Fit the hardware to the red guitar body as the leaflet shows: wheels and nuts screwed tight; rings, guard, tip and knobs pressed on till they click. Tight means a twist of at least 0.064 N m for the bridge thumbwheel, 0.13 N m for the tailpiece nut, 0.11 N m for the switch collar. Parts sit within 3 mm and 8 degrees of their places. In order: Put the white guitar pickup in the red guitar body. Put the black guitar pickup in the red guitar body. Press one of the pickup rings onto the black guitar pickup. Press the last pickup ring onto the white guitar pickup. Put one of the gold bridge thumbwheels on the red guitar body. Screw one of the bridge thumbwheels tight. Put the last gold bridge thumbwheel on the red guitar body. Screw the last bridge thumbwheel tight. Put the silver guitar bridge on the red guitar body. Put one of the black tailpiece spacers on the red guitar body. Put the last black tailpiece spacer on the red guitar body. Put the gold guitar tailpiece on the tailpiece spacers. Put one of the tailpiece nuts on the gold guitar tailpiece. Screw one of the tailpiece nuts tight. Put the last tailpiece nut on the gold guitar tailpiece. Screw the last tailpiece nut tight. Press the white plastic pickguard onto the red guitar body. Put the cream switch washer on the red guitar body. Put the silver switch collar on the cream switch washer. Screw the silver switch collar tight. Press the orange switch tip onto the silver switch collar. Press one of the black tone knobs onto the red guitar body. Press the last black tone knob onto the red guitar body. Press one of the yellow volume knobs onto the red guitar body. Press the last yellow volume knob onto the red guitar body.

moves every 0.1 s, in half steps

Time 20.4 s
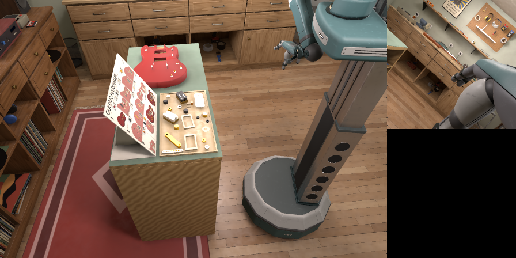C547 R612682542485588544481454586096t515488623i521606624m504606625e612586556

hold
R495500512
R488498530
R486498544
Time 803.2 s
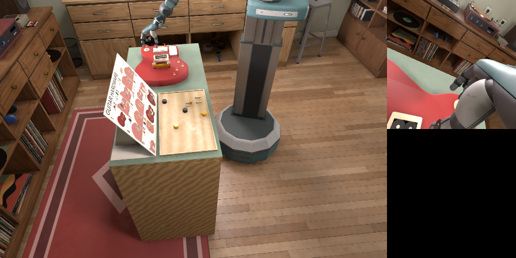C547 R433696610497599486403500523045t515504624i515584625m506543574e522578612

R557500400501482499500t500513500i500487500
R557502400500482500500t500511500i500488500
R555502399500480500500t500510500i500489500
R555502396501480499500t500509500i500493500
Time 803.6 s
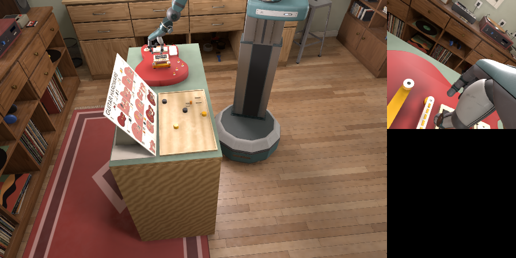C547 R446696588498599487400499507021t515519624i515567625m506543574e525572602

R557500397501478499500t500510500i500495500
R557500397501478499500t500510500i500497500
R558500396500478500500t500502499i500495499
R557502397500478500500t500503500i500498500
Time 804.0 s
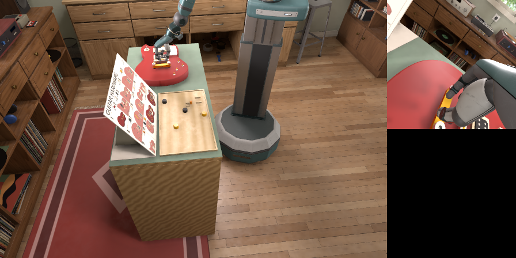C547 R458696567501599488400500492011t515527624i515562625m506543574e528568592

R557502397500478500500t500504499i500496499
R557502397501478499500t501510498i501492498m500500497
R557500397501478499500t500501500i500499500m500501500
R558500396500478500500t501505499i501496499m500500499
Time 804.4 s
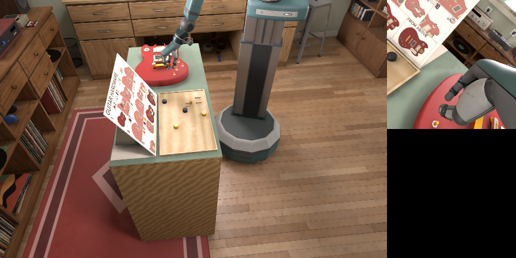C547 R469696547503599489403500476003t515533623i516558624m506544573e532567581

R557500397500478500500t499497501i499506501m500500502
R558502399500476500500
R558502399500476500500i499505501
R560502397500476500500
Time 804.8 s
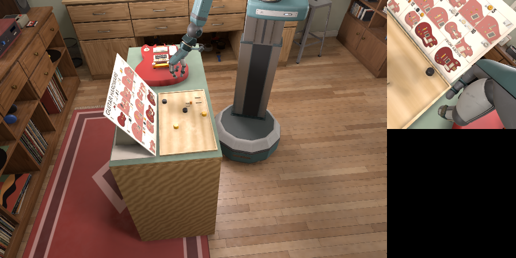C547 R479697529504599490408500462007t515531624i515562625m506544575e538567570

R558508396500476500500
R556518402500478500500
R550536413500480500500
R542550428500484500500
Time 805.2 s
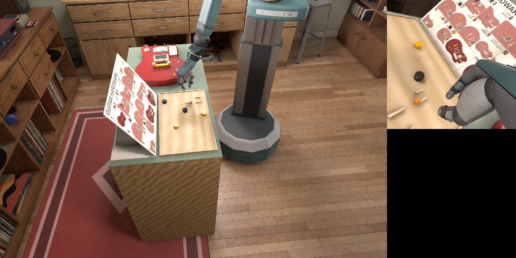C547 R491702508506599491416500447007t515531624i515562625m506544575e543571559

R529552454
R513542477500496500500
R504524493
R501510499
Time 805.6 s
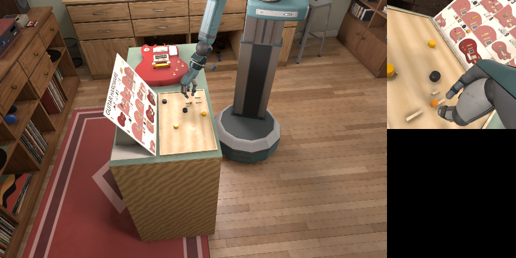C547 R494709504506599492417500444007t515531624i515562625m506544575e543579554

hold
hold
R501508490500498500500t501498500i500502500
R504518481
R504526484t500498500
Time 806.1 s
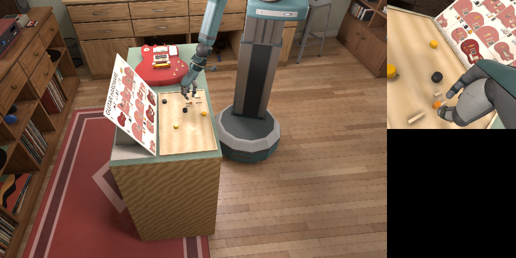C547 R494711502506599492418500443009t515529624i516563625m506544575e543581553

R502528491
R500526497
R500522500
hold
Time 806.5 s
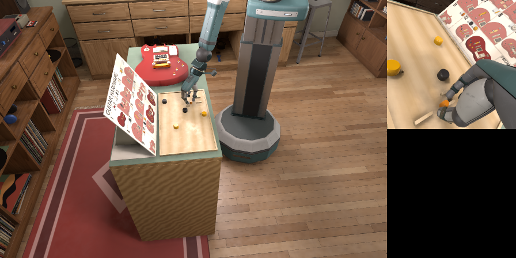C547 R494716501506599492418500443010t515529624i516564625m506544575e542586552

R500504500
hold
hold
Rt500505500i500497500
hold
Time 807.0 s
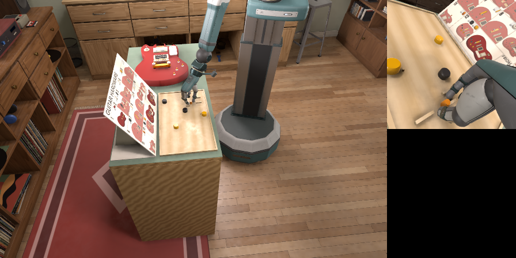C547 R494717501506599491418500443008t515531624i516563625m506544575e542587552

Ri500497500
Rt500504500i500497500
Ri500497500
Rt500503500i500496500
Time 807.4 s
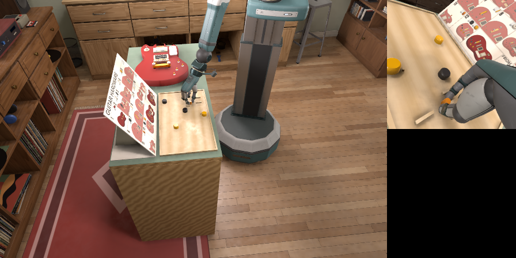C547 R494717501506599491418500443002t515535624i516560625m506544575e542587552

Ri500496500
Rt500503499i500497499m500500499
Rt501508497i501493497m500500497
Rt501513495i502489495
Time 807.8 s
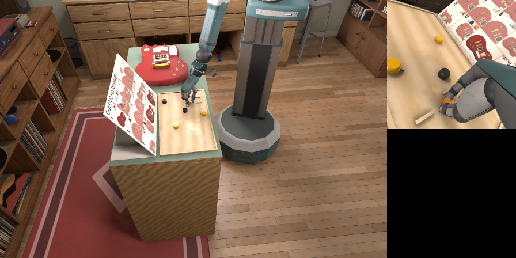C547 R494717501506599491418500443000t515536624i516558625m506544573e542587552

Rt501512496m500500497
Rm500500497
Rm500500497
Rm500500497
Ri502490497m500500497
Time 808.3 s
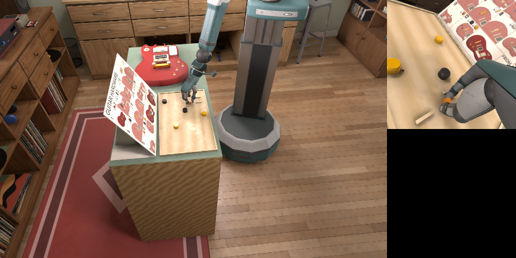C547 R494717501506599491418500443000t515536624i516558624m506544569e542587552

hold
Rm500500497
R499488501
R500466503i501489496m500500497
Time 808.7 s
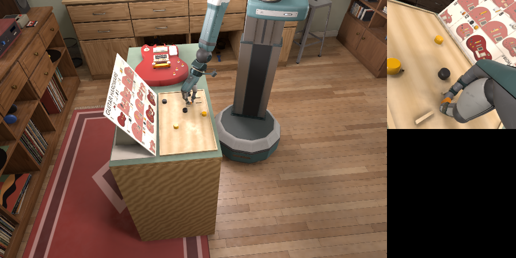C547 R494716501506599491418500443000t515537624i517558625m506544566e542586552

R491444516500502500500
R479434538500508500500
R466438561500514500500m500501498
R455456581500518500500
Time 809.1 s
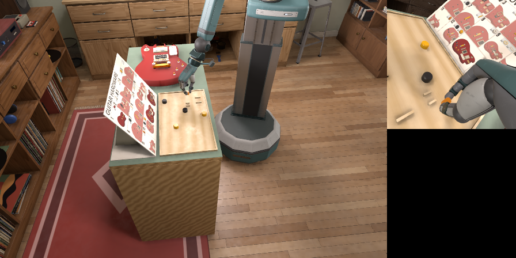C547 R490704508506599491415500447000t515537624i516558625m507544563e542575558

R450474590500518500500
R447486593500520500500
R446490594500520500500
R444492598501520499500
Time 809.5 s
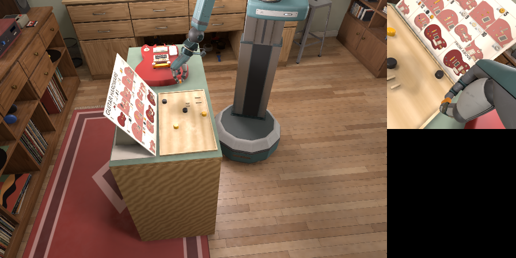C547 R480700526504599490408500460000t515537624i516558625m507545562e537570568

R444494598501520499500
R446494600500522500500
R447494598500522500500
R444494598500520500500
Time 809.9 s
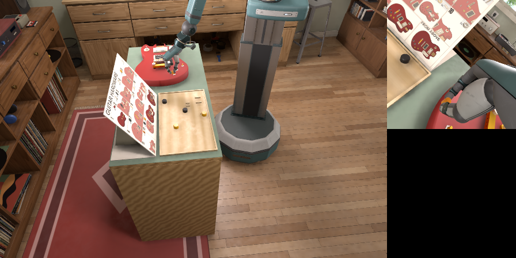C547 R469699546503599489403500474000t515537624i516558625m507545562e532569578

R444494598501520501500
R444492598501520501500
R447492598500520500500
R447494598500520500500
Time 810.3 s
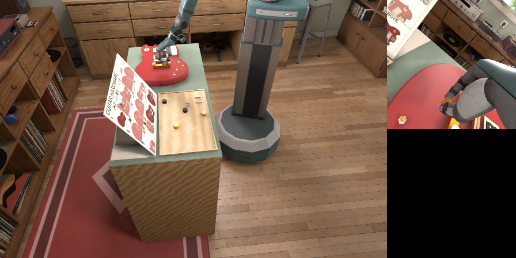C547 R458697565501599489401500489000t515537624i516558625m507545562e528569589

R446494600500520500500
R446494600500518500500t503511496
R447494598501518501500
R447492598501518501500
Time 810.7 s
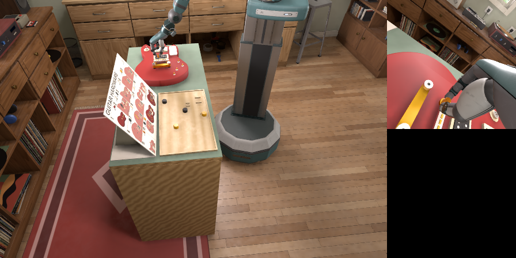C547 R447696585500599489400500502000t516537623i516558625m507545562e525572599

R447492598500518500500
R447494598500518500500
R447494598501516501500
R447494598501516501500
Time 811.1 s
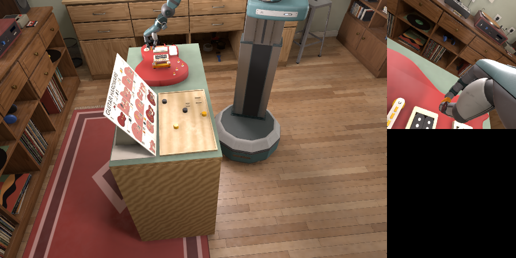C547 R436695604499599489401500515000t516537623i516558625m507545562e523576609

R449498597501516501500t501510497
R451504591500514500500
R461512575500512500500
R474520552
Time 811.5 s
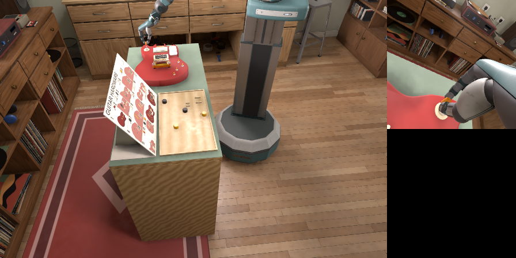C547 R426696622498599489403501524000t516537624i516558625m507545562e521584617

R487520529500504503500
hold
hold
R500500503
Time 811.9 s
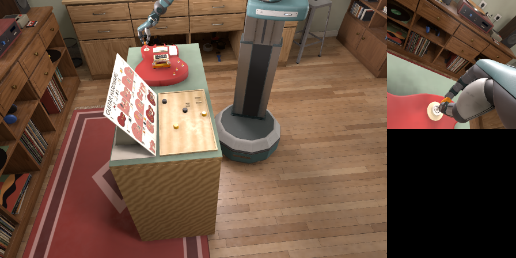C547 R424698625497599490404500526000t516537624i516558625m507545562e520588619

hold
hold
hold
R503506500
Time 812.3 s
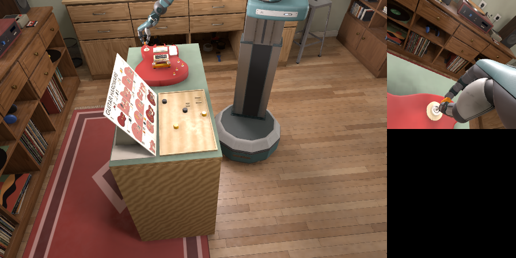C547 R424698626497599490404500526000t516537624i516558625m507545562e520588619

R504514501501500499500
R504520501
R501516501
R500510500500500500500
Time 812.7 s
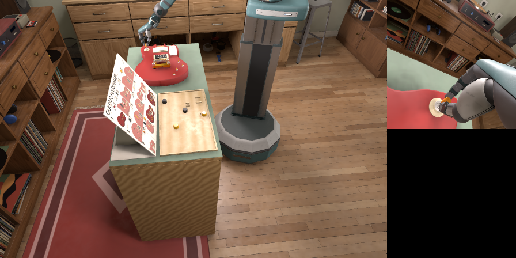C547 R425702626498599490403500526000t516537624i516558625m507545562e520590619

Rt500511497
hold
hold
Rt501515495i503484494
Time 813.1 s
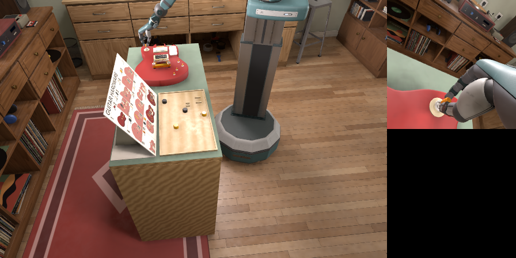C547 R425702626498599490403500526000t515537624i516558625m507545562e520591619

Rt501517494i503483493
Ri503482493
hold
hold
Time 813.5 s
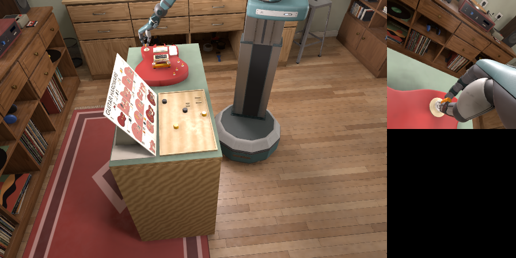C547 R425702626498599490403500526000t515537624i516557625m507545562e520591619

R500508500503496500500
R500516500504494498500
R501518499t503517493
R500518500501498499500
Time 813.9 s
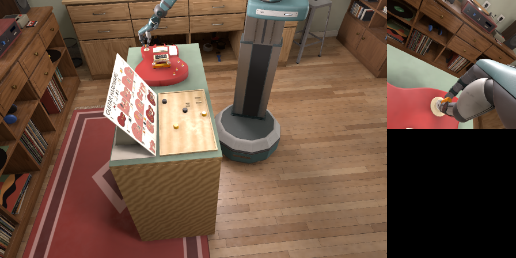C547 R425704626498600492403500524000t515537624i516557625m507545562e519592619

R501520501
R501520501
R501516501
hold
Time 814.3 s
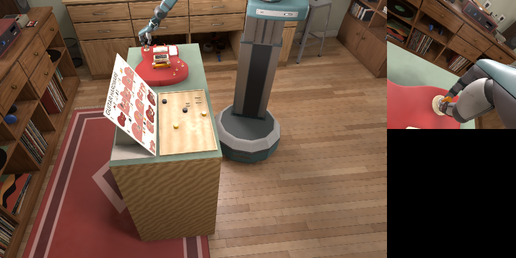C547 R425705626498600492403500523000t516537624i516557625m507545562e519594619

hold
hold
R500502500
R500496500
hold
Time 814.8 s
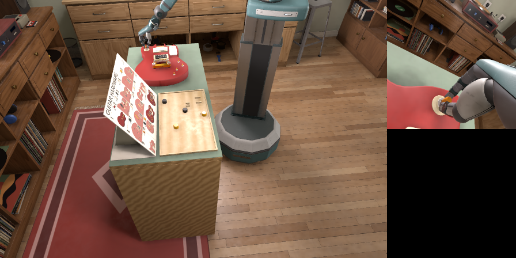C547 R425705626499600492403501523000t516537624i516557625m507545562e519593619

R500498500
hold
hold
Rt500513496i502487495
Rt500505499i501495499
